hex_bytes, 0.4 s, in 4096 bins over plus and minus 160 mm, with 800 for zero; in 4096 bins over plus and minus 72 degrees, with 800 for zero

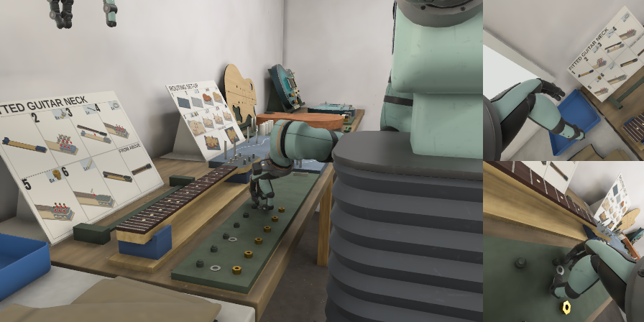R 46 329 888, 0 100 0, -43 0 90, 15, tips 14 20 91, 14 58 92, 6 37 62. L -227 -60 630, 0 100 0, 94 0 -34, 70, tips 12 2 105, 18 -80 105, 3 -81 105. Base. Camera 329, 0 24 97, 100 0 0

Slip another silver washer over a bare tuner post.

800805819800800800E437FF8438007FF7BF7FC800800800800800800800800800224800800800800800800800800800800800800
